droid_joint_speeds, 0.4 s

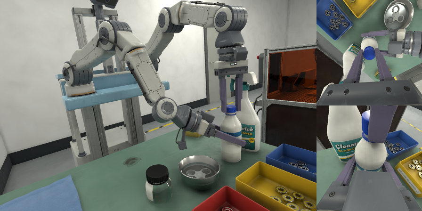R joints -16 66 85 118 43 -151, 854 138 70, 44 76 -48, 87 -50 0, 59. L joints -6 54 56 0 69 152, 850 125 172, 0 0 -100, -56 -83 0, 30. Torso joints 741. Camera 1153 -321 321, -82 52 -23, 55 83 -11

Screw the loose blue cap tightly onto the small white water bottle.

[0.00, 0.00, 0.00, 0.00, 0.00, 0.00, 0.39, 0.00, 0.03, -0.05, 0.00, 0.03, 0.00, 1.00, 0.000]
